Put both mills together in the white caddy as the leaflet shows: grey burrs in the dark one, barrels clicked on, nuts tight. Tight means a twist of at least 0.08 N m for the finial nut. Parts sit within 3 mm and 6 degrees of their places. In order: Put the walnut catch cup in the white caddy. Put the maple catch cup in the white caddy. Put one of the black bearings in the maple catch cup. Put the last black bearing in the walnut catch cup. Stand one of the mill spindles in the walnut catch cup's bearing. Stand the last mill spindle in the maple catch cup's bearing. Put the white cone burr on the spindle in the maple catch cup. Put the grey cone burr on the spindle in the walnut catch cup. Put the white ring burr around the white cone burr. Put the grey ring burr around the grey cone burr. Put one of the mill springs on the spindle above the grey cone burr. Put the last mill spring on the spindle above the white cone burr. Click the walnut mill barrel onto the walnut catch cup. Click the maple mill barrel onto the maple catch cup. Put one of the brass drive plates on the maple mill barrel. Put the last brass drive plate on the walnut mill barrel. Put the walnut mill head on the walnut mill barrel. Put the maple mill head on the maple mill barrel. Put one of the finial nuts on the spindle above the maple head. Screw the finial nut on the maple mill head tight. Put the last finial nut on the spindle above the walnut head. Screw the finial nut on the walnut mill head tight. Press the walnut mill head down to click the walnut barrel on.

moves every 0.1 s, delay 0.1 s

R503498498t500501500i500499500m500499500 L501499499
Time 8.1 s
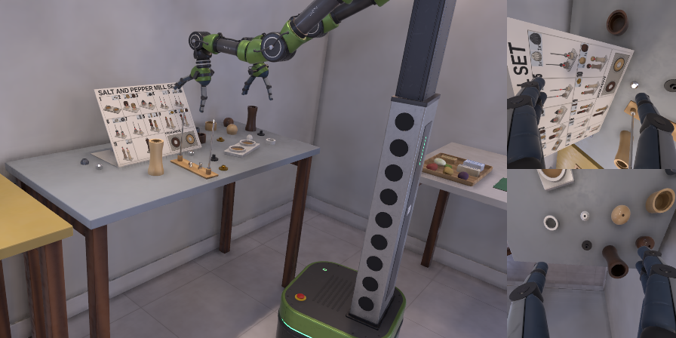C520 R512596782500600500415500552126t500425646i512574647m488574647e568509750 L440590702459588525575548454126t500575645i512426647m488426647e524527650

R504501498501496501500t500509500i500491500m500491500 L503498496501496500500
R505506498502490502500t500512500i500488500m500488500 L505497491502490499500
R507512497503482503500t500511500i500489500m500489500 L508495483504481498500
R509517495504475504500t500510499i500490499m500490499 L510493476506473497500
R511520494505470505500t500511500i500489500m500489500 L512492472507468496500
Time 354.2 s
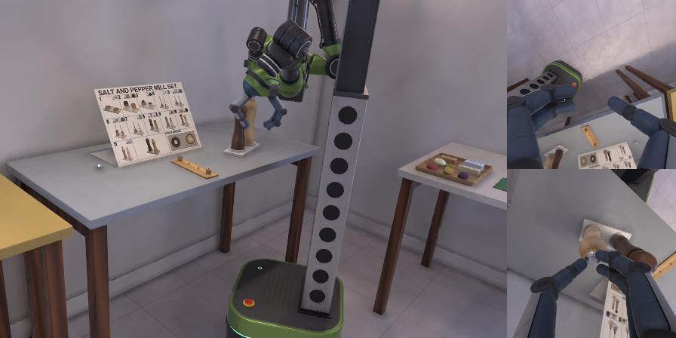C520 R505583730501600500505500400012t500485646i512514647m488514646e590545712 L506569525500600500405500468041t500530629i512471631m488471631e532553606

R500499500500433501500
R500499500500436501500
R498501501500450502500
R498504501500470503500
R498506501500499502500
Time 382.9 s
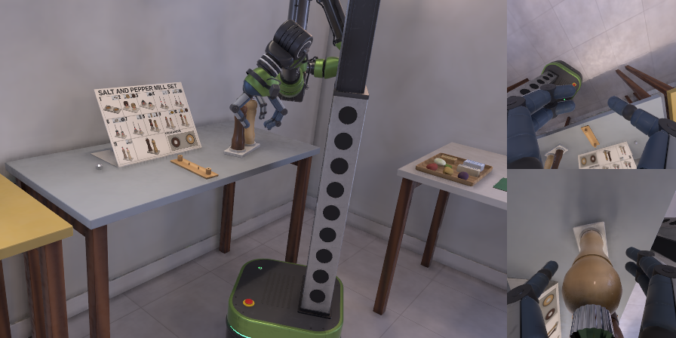C520 R505608730501600500588499452100t500441646i512557647m488558646e602538699 L506569525500600500405500468041t500530629i512471631m488471631e532553606

hold
hold
R500501500
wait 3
R500502501500500501500
R500505501
R501508501
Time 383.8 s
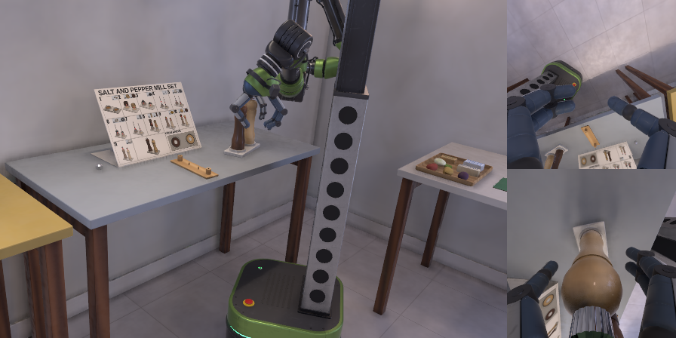C520 R505608730500600500588500452100t500441646i512557647m488558646e602538699 L506569525500600500405500468041t500530629i512471631m488471631e532553606

R502510501
R502510501
R502513501
R503516501
R504518501500500499500
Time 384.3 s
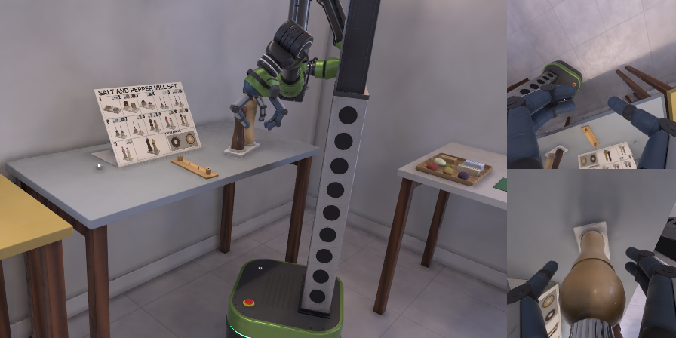C520 R505610730499600500588501452100t500441646i512557647m488558646e602538698 L507569524500600501405500468041t500530629i512471631m488471631e532553606

R504518501
hold
R504518501
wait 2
R504519501499503498500
R504519501499506498500
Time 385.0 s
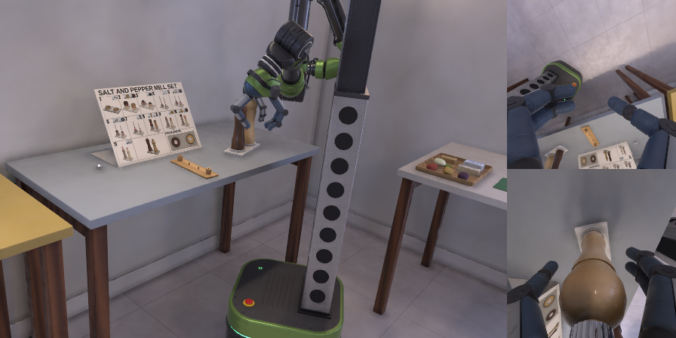C520 R505610730498600501588502452100t500441646i512557647m488558646e602538698 L507569524500600501405500468041t500530629i512471631m488471631e532553606

R504520501499511498500
R505521501499517498500
R505521502499521498500
R504521502499523498500
R504521502499524498500
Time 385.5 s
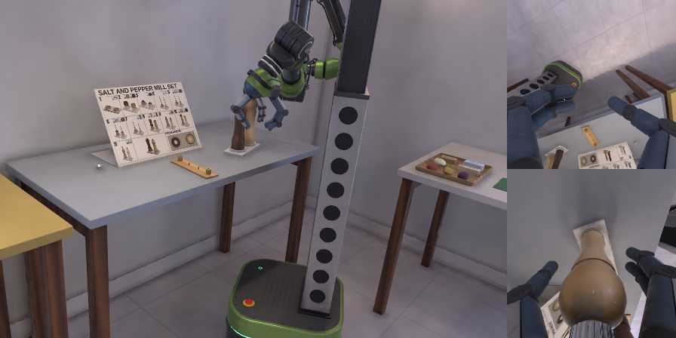C520 R505610730498600500579502439100t500441646i512557647m488558646e602539702 L507569524500600501405500468041t500530629i512471631m488471631e532553606

R503521501500523498500
R504521502500519498500
R504521502500515499500
R504521502499511499500
R504521501499510498500
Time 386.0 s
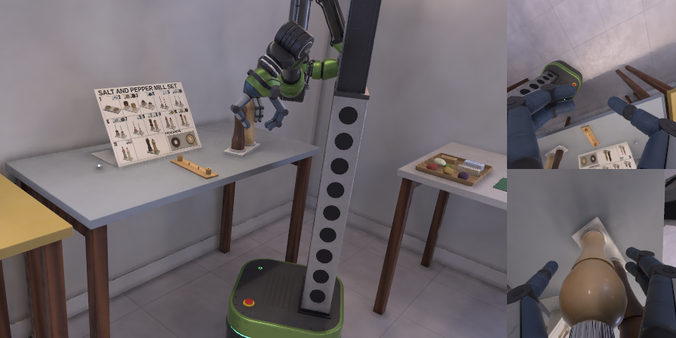C520 R505610731498600501559502419100t500441646i512557647m488558646e600540708 L507569524500600501405500468041t500530629i512471631m488471631e532553606

R499501502500498500500
hold
hold
R499503502500499500500
hold
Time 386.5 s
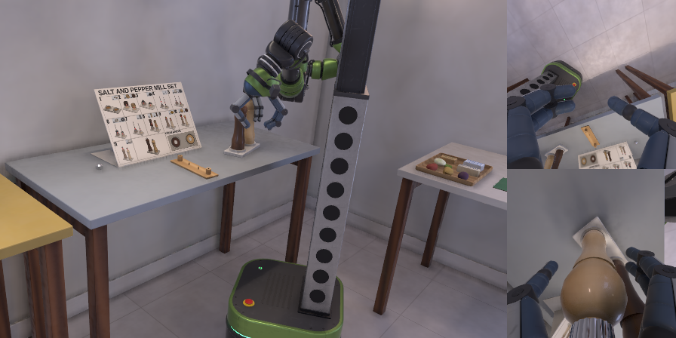C520 R504609731498600501558502418100t500441646i512557647m488558646e600541708 L507569525500600500405500468041t500530629i512471631m488471631e532553606

hold
R501502500
R500500500
R500498501
R500496501
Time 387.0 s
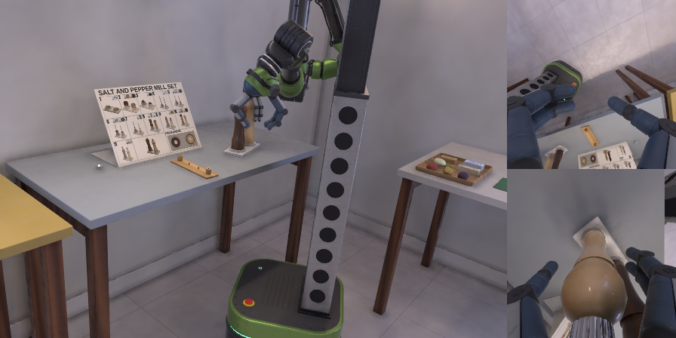C520 R504609731498600501557502418100t500441646i512557647m488558646e600540708 L507569524500600501405500468041t500530629i512471631m488471631e532553606

hold
hold
hold
hold
R500489501
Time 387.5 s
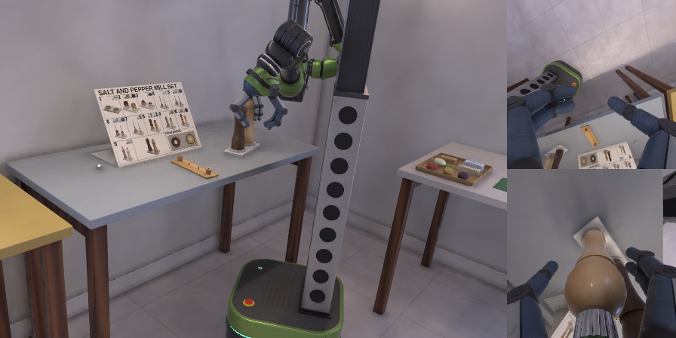C520 R504608731498600501557502418100t500441646i512557647m488558646e600540708 L506569525500600500405500468041t500530629i512471631m488471631e532553606

R500476501
R500460501
R500449501
R500442502
R497441506
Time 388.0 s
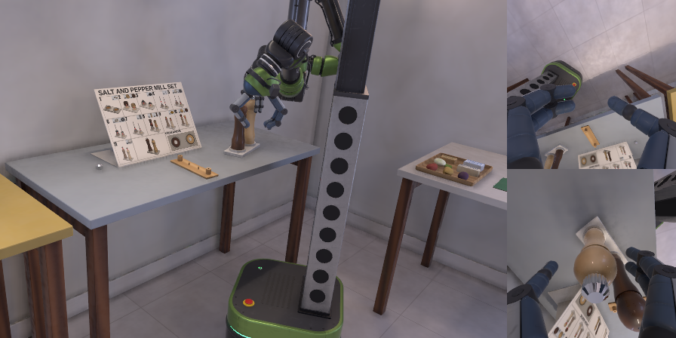C520 R504597731498600501557502418100t500441646i512557647m488558646e601540708 L506569525500600500405500468041t500530629i512471631m488471631e532553606

R485449521499502498500
R472463538499505496500
R461484553499507497500
R458504558500509498500
R461524556501511500500
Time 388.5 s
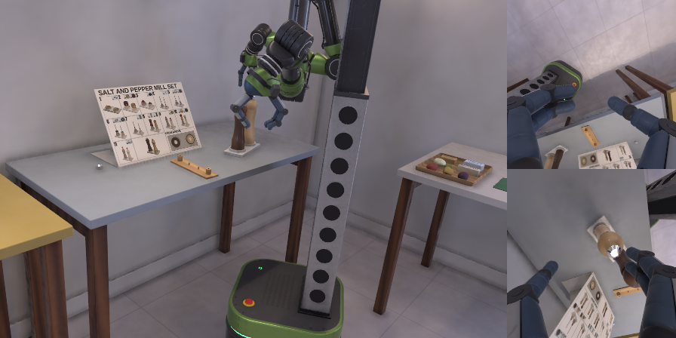C520 R497578741500600500554500416100t500441646i512557647m488558646e585547703 L507569525500600500405500468041t500530629i512471631m488471631e532553606

R467536549501513501500
R476537537501512502500
R484530525501510502500
R492519514
R497509506501503501500
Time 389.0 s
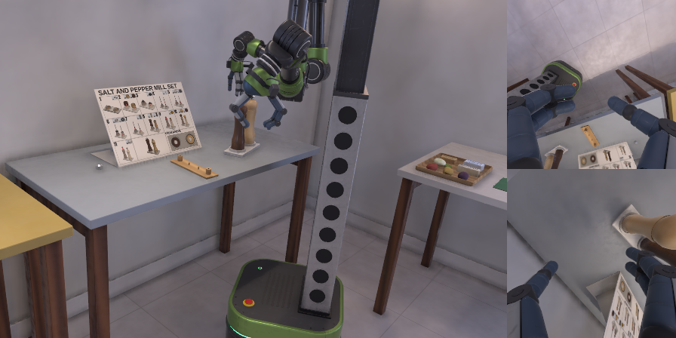C520 R484590760500600500540500408100t500441646i512557647m488558646e566552706 L506569525500600500405500468041t500530629i512471631m488471631e532553606

hold
R500501500
hold
hold
B501501500
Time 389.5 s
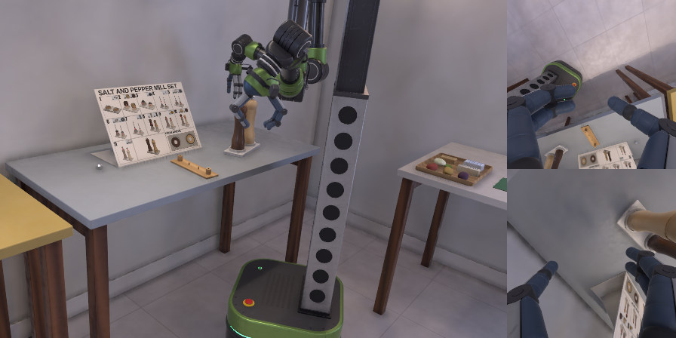C520 R483592761499600500537501407100t500441646i512557647m488558646e566552706 L506569525500600500405500468041t500530629i512471631m488471631e532553606

B502506501
B504512502
B506519503
B509525504
B511532506
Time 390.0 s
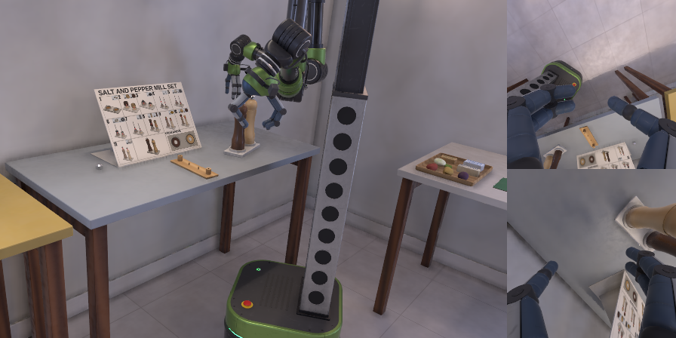C520 R481593758499600500538500407100t500441646i512557647m488558646e563552702 L505569521500600500405500468041t500530629i512471631m488471631e530553602

L499502497 B513538507
B515543507
B517547508
B518552509
B519557510
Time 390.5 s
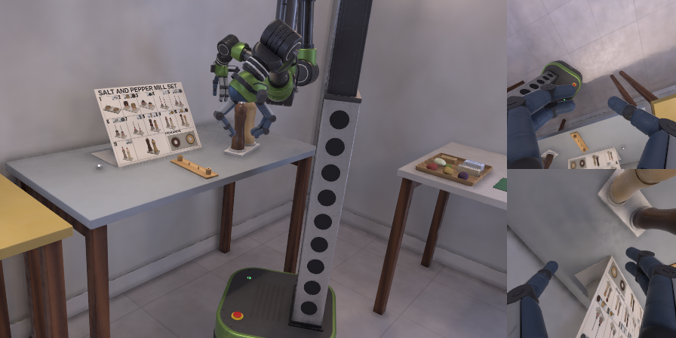C520 R467593736499600500540501408100t500441646i512557647m488558646e551552683 L497569500500600500406500465041t500530629i512471631m488471631e520553582

B520560510
B521563511
B522565511
B523568511
B524569512
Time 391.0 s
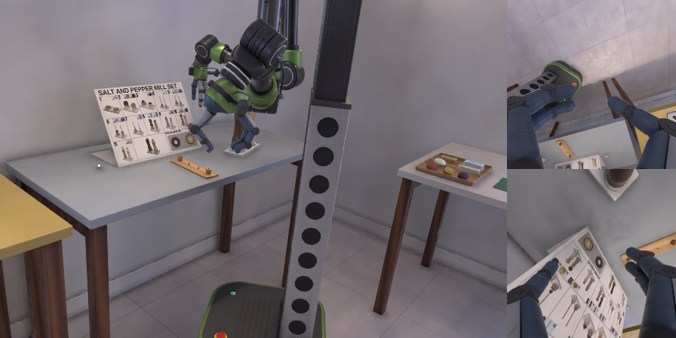C520 R447592703499600500544501410100t500441646i512557647m488558646e533552653 L487569468500600500408500462041t500530629i512471631m488471631e507553551

B524569512
B523569512
B523568512
B523567511
B522565511
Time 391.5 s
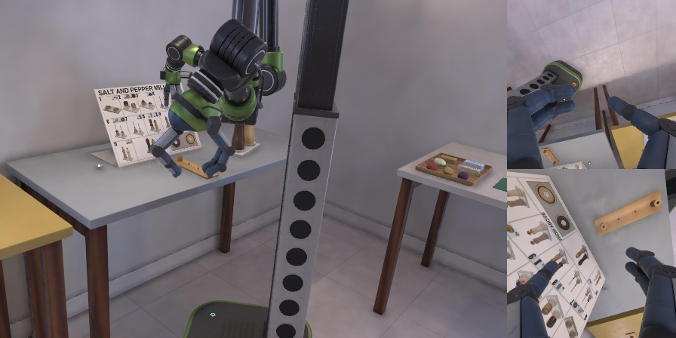C520 R426593664499600500548501412100t500441646i512557647m488558646e514552618 L475569431500600500409500458041t500530629i512471631m488471631e492553515

B521563511
B520559510
B519555509
B518551509
B516547508
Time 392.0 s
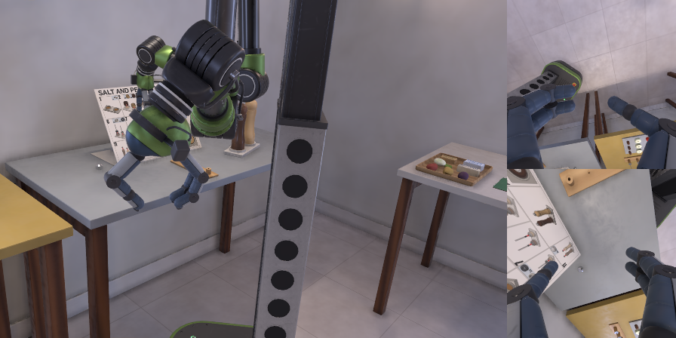C520 R409592628499600501551501414100t500441646i512557647m488558646e499552586 L467570397500600501411500454041t500530629i512471631m488471631e481553482

B514541507
B512536506
B511530505
B509524504
B506517503
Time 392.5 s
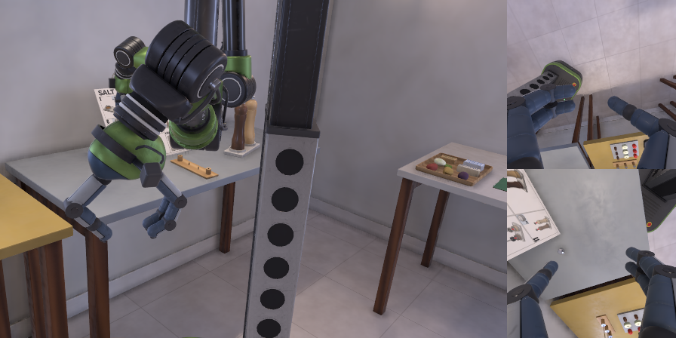C520 R398592605499600501553501415100t500441646i512557647m488558646e489552565 L463569376500600501412500452041t500530629i512471631m488471631e474553461

B503511502
hold
hold
hold
hold
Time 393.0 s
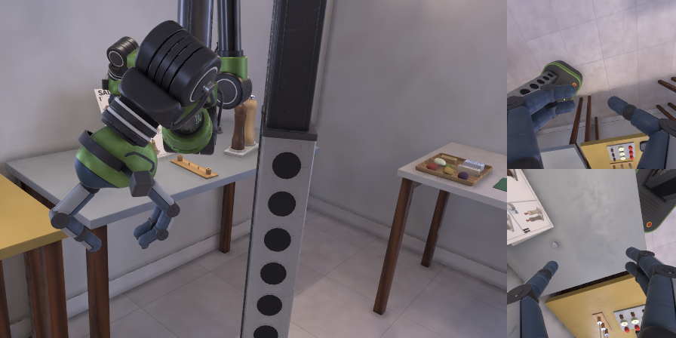C520 R396592599499600501554501416100t500441646i512557647m488558646e487552560 L462569371500600501413500451041t500530629i512471631m488471631e473553456

hold
hold
R495506505500501500500t500508500i500493500m500491501
R488515512500503500500t500511500i500489500m500487501
R479528522500506500500t500511500i500489500m500488500
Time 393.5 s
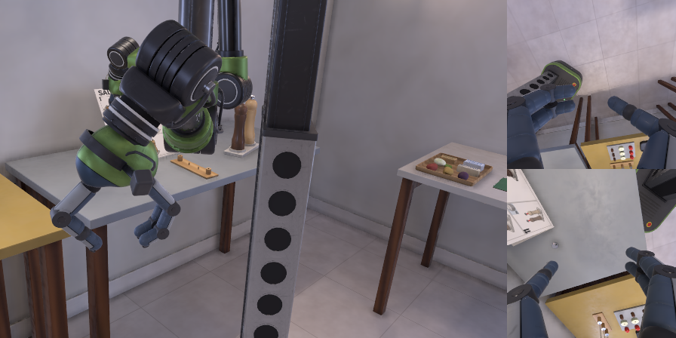C520 R396593600499600500553501415098t500442646i512557647m488557647e487552560 L462569371500600501413500451041t500530629i512471631m488471631e473553456

R471538529500508500500t500511500i500489500m500489500
R465546534500509500500t500511500i500489500m500489500
R462550536500510500500t500511500i500489500m500488500
R462552538500510500500t500512500i500488500m500488500
R464552538500510500500t500512500i500488500m500488500
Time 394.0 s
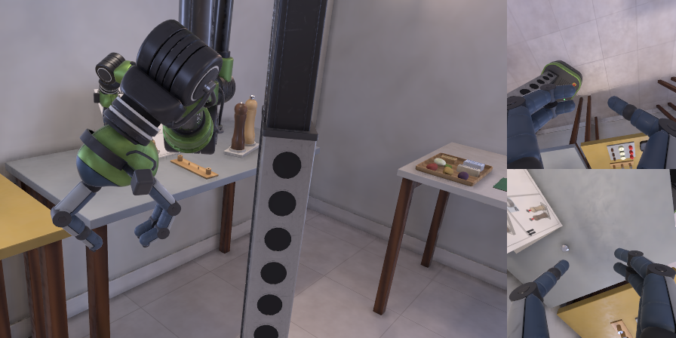C520 R384608611500600500544500410063t500460646i512540647m488538647e472553565 L462569371500600500413500451041t500530629i512471631m488471631e473553456

R467552536500509500500t500502499i500498499m500498499
R472550532501508501500t500510497i500492498m500491498
R482543522501505501500t500502500i500498500m500499500
R491534512t500511498i500491499m500492499
R498521504t500500501i500498501m500499501
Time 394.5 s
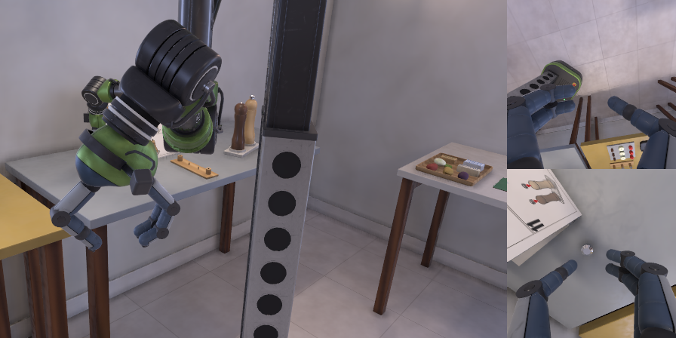C520 R371630625501600500533499405039t500472644i512528646m488527646e452549574 L462569371500600500413500451041t500530629i512471631m488471631e473553456

Rt500505499i500495499m500495499
Rt500497501i500501500m500501500
Rt500498501i500501500
hold
Rm500502501
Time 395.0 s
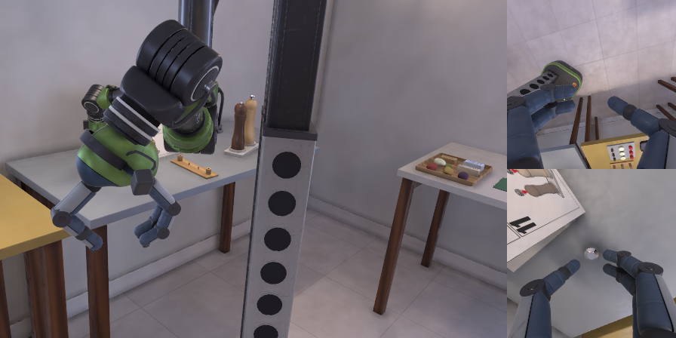C520 R370635626500600500532500405035t500473645i512525646m488525646e449549576 L462569371500600500413500451041t500530629i512471631m488471631e473553456

R501504501500501500500
R501511502
R501517502
R501519502
R501516501
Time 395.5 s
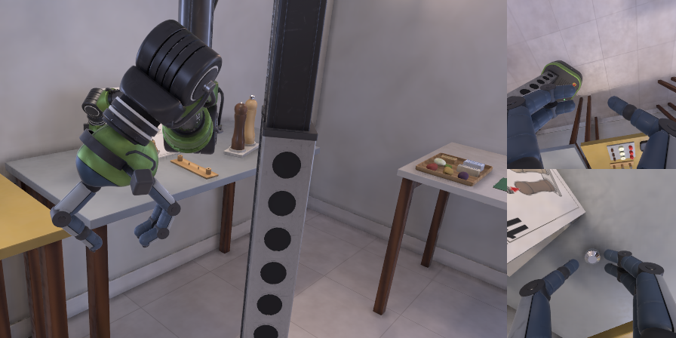C520 R370639627500600500531500405037t500473645i512526646m488526647e448548577 L462569371500600500413500451041t500530629i512471631m488471631e473553456

hold
hold
hold
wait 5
Rt500505500i500496500m500494500
hold
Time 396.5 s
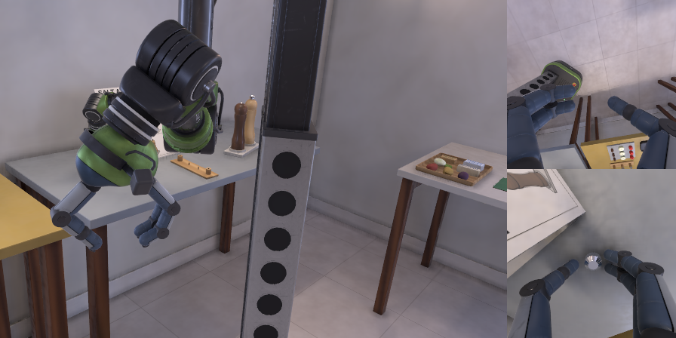C520 R370642627500600500531500405037t500473645i512526646m488526647e446547578 L462569371500600500413500451041t500530629i512471631m488471631e473553456

Rt500505500
Rt500505500i500496501m500494500
Rt500505500i500496501m500494500
Rt500505500i500496500
Rt500505500i500494500m500494500
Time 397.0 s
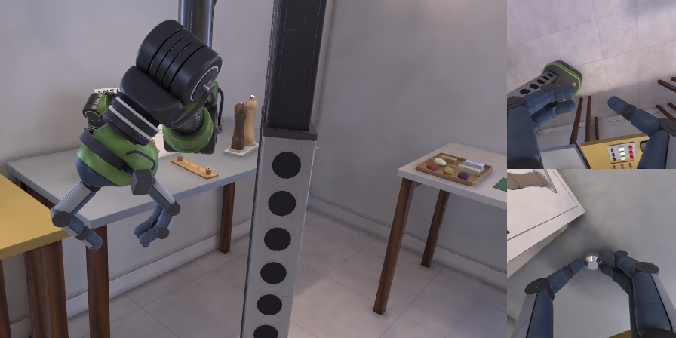C520 R370642627500600500531500405023t500480645i512521647m488518647e446547578 L462569371500600500413500451041t500530629i512471631m488471631e473553456

Rt500501500i500494500m500499500
R501498499t500499500
R502496499t500504498i500498498m500496498
R502488499t500509497i500497498m500493498
R502477500t500508497i500498498m500495498
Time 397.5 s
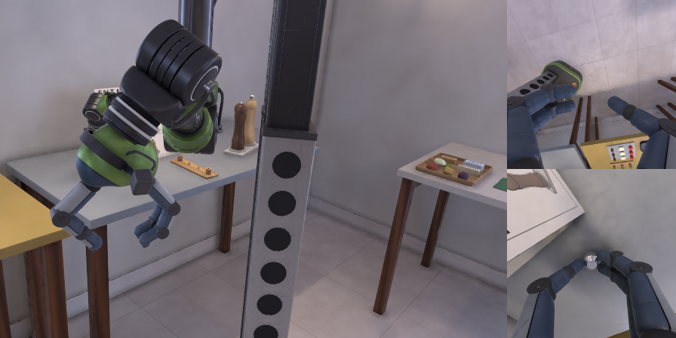C520 R370642627500600500531500405019t500481646i512516647m488516647e446547577 L462569371500600500413500451041t500530629i512471631m488471631e473553456

R506462496500503500500t500508498i500496499
R515448490500507500500i500495498m500494498
R528440488500511500500t500507498m500493498
R543440492500514500500t500508497i500493498m500492497
R555447505499515500500t500509497m500491497
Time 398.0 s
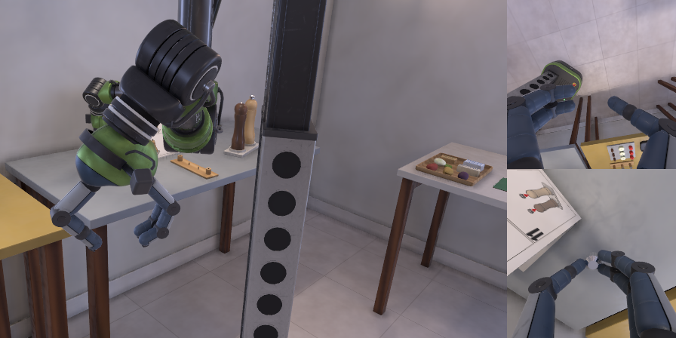C520 R374626625500600500525501403017t500483645i512517646m488516647e455550573 L462569371500600500413500451041t500530629i512471631m488471631e473553456

R563456521499514500500i500493498
R566465535499512499500
R567472543500510499500
R567476548500508498500
R567479550501508499500
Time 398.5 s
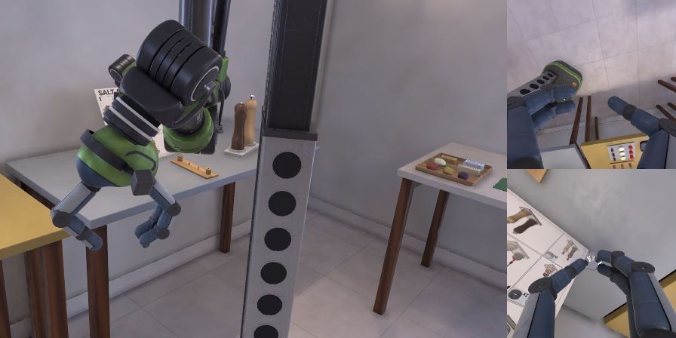C520 R398608632499600500507500400016t500483645i512517646m488516647e471553566 L462569371500600500413500451041t500530629i512471631m488471631e473553456

R566481551501507499500
R566482551501507499500
R566482552500507499500
R566481553500507499500
R566481553501508499500
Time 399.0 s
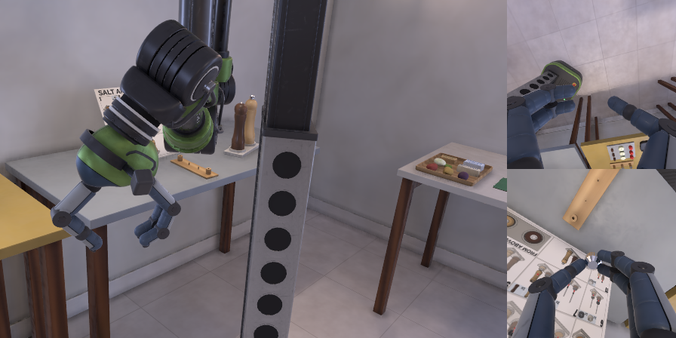C520 R425600653500600500497500400016t500483645i512517646m488516647e474553565 L462569371500600500413500451041t500530629i512471631m488471631e473553456

R565480552501508499500
R565479552501508499500
R565478551500508499500
R565477551500509499500
R565477550501510499500
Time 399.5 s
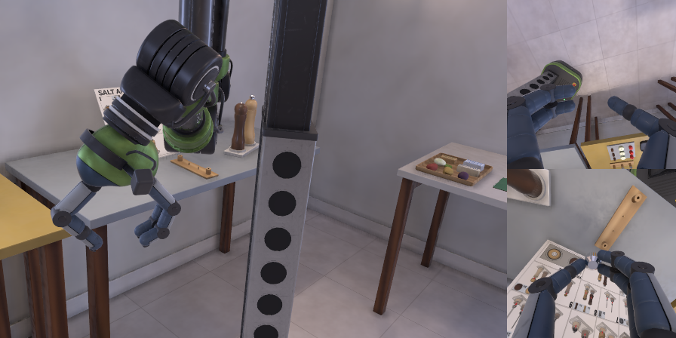C520 R452592674500600500486500401016t500483645i512517646m488516647e471552575 L462569371500600500413500451041t500530629i512471631m488471631e473553456

R565477549501510499500
R565476548501511500500
R565476548500511500500
R564478547500511500500
R555487539500509500500
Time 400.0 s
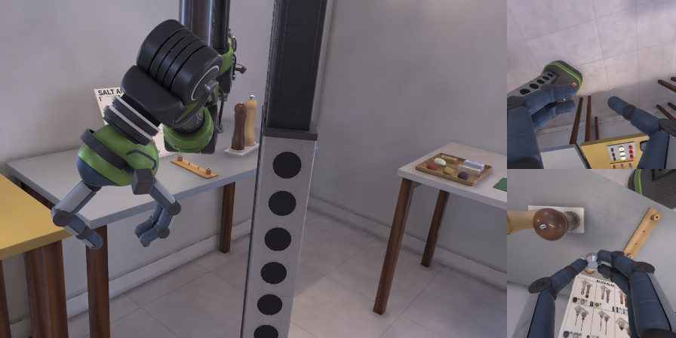C520 R479582694500600500471500404016t500483645i512517646m488516647e474548594 L462569371500600500413500451041t500530629i512471631m488471631e473553456

R538501526
R522509513501504499500
hold
R503503500501501499500
R500500499
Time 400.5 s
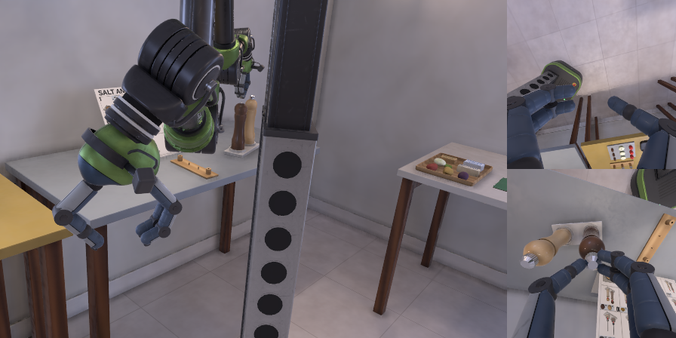C520 R495582705500600499463499407016t500483645i512517646m488516647e479544605 L462569371500600500413500451041t500530629i512471631m488471631e473553456

hold
hold
hold
hold
hold
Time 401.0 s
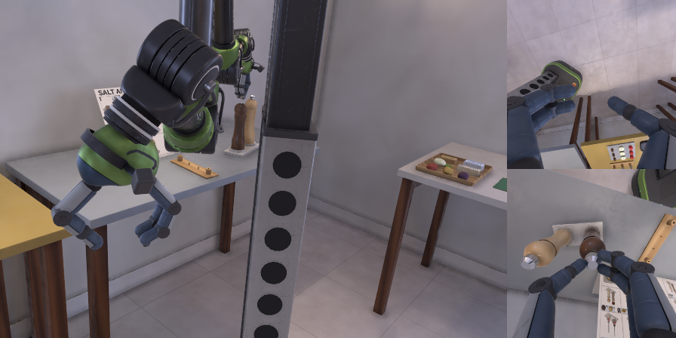C520 R495582705500600500463500407016t500483645i512517646m488516647e479544604 L462569371500600500413500451041t500530629i512471631m488471631e473553456

R499499499
hold
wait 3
R500502499
R500504499501500501500
R500506499
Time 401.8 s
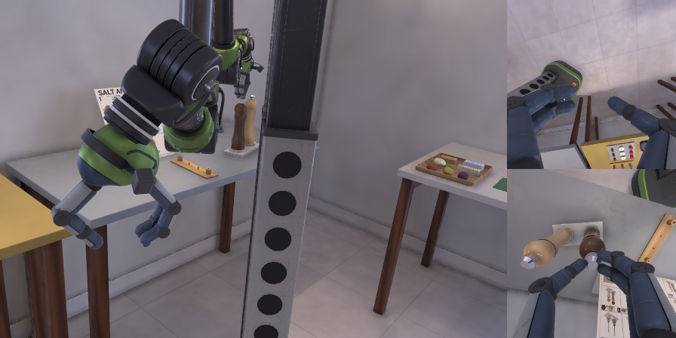C520 R495582705500600500463500407016t500483645i512517646m488516647e479544604 L462569371500600500413500451041t500530629i512471631m488471631e473553456

R500506500
R501506500
R501506499
R501506499
hold
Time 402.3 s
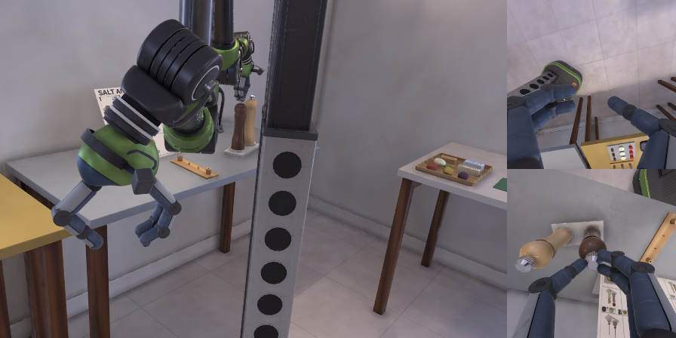C520 R494585705499600501463500407016t500483645i512517646m488516647e479544604 L462569371500600500413500451041t500530629i512471631m488471631e473553456

hold
R500499499
hold
hold
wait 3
R501500499500517500500
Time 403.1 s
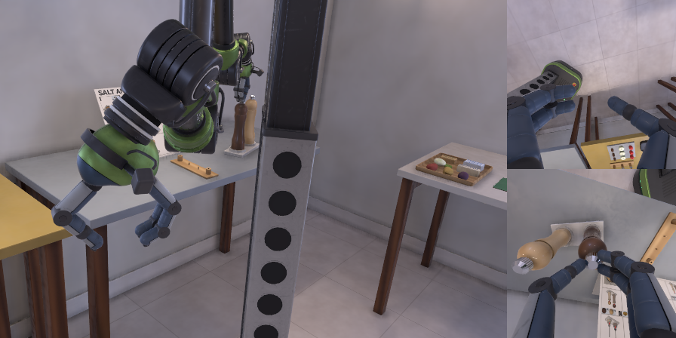C520 R494586705499600501463501407016t500483645i512517646m488516647e479544603 L462569371500600500413500451041t500530629i512471631m488471631e473553456

R501500499500535500500
R501500499500549500500
R501500499500553500500
R501500499500554500500
R501500499500555499500
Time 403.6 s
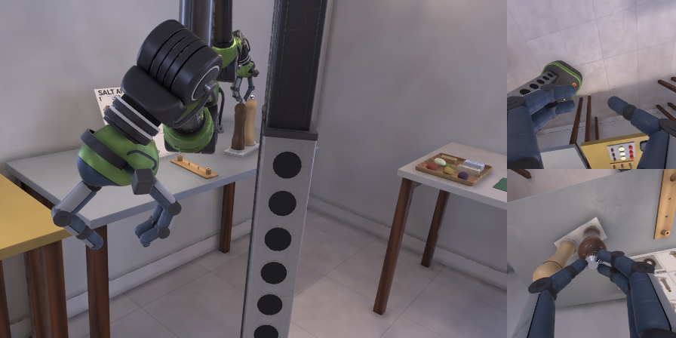C520 R495586704499600501421500439016t500483645i512517646m488516647e477542607 L462569371500600500413500451041t500530629i512471631m488471631e473553456

R501499499500555499500
R501500499500555499500
R501500499500555500500
R500500499499552500500
R501499499499537500500
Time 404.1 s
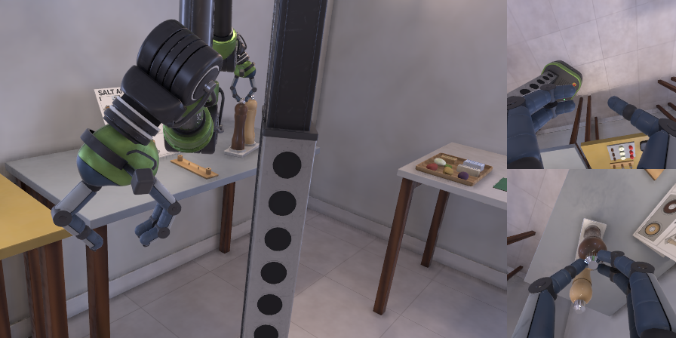C520 R495586704500600502401500513016t500483645i512517646m488516647e475536618 L462569371500600500413500451041t500530629i512471631m488471631e473553456

R501499499499520500500
hold
R500499499500502500500
hold
hold
Rt500505499i500496499m500496499
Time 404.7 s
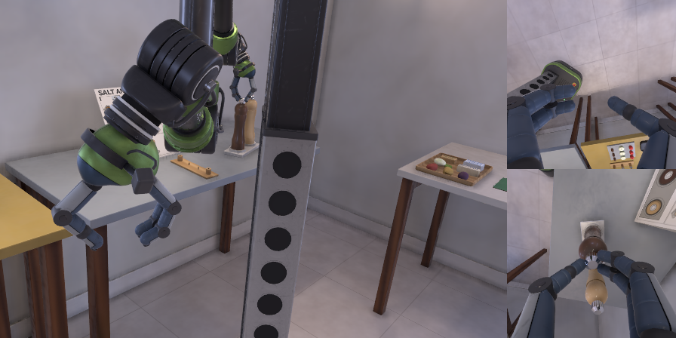C520 R495586704501600501407501537016t500483645i512517646m488515647e476531624 L462569371500600500413500451041t500530629i512471631m488471631e473553456

Rt500501500i500499500m500499500
Rt500498500i500502500m500502500
Rt500497500i500503500m500503500
Rt500496500i500504500m500504500
Rt500495500i500505500m500506500
Ri500503500
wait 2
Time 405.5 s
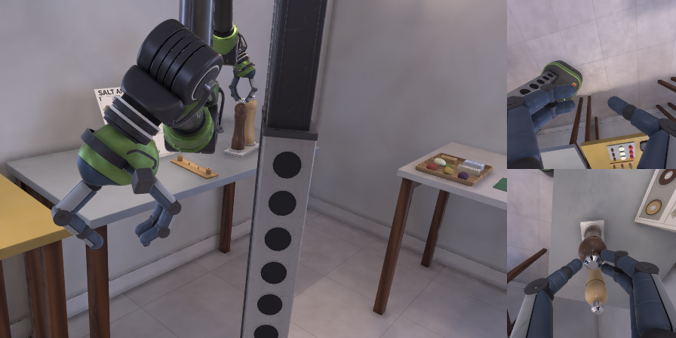C520 R495586704501600501407501537028t500477646i512522647m488522647e476531624 L462569371500600500413500451041t500530629i512471631m488471631e473553456

hold
R500497499500488500500
R500492500500467501500
R500490500499446501500
R500490499499435500500
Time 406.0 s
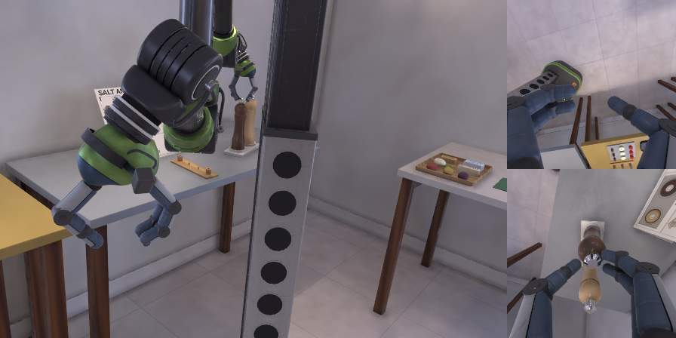C520 R495585704500600500402500517030t500476646i512522647m488523647e476533622 L462569372500600500413500451041t500530629i512471631m488471631e473553456

R501492499500431499500
R501495499501430499500
R501497499501429500500
R501499499501429500500
R501499500502441500500
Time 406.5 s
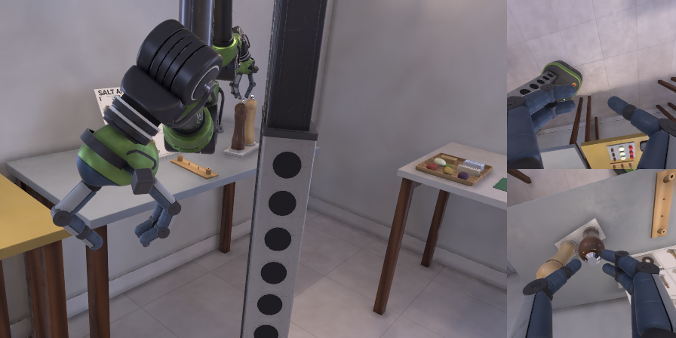C520 R494583704500600499432499427030t500476646i512522647m488523647e477541609 L462569371500600500413500451041t500530629i512471631m488471631e473553456

R501499501502463500500
hold
hold
hold
hold
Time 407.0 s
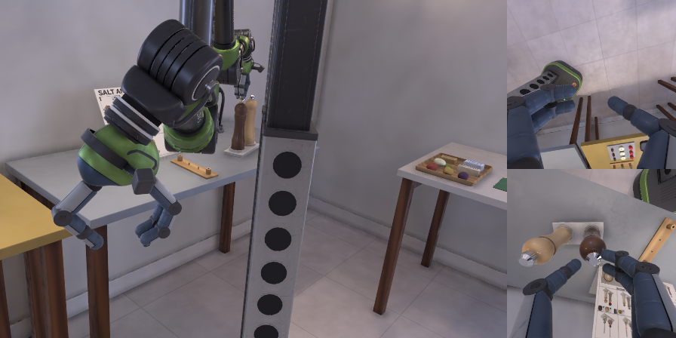C520 R495582705500600500468500405030t500476646i512522647m488523647e479544604 L462569371500600500413500451041t500530629i512471631m488471631e473553456

R500500499t500505500i500495500m500495500
R500501498m500494500
Rt500505500i500495500
R500502499t500505500i500494500m500494500
R500503499t500506498i500495498m500495498
R500505499500504500500t500503500i500497500m500497500
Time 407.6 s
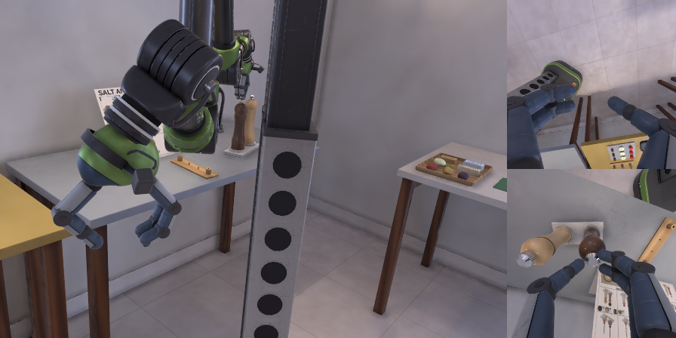C520 R494583705500600500468500405019t500482646i512517647m488517647e479544604 L462569371500600500413500451041t500530629i512471631m488471631e473553456

R500504499500522500500t500506497i500495498m500494498
R500502499500544500500t500500501i500500501m500500501
R500501499500561500500t500502499i500499499m500498499
R501501499500568500500t500503499i500499499m500497499
R501501500500571499500t500504499i500498500
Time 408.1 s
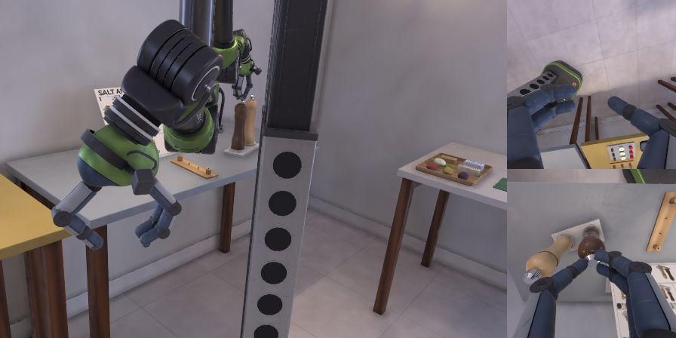C520 R494584704499600500435499424011t500486645i512513646m488514646e477543606 L462569371500600500413500451041t500530629i512471631m488471631e473553456

R502501500500572499500i500498500
R501500499499572499500m500497499
R501500498499568499500
R501498498499549499500
R501496499499523499500i500497499
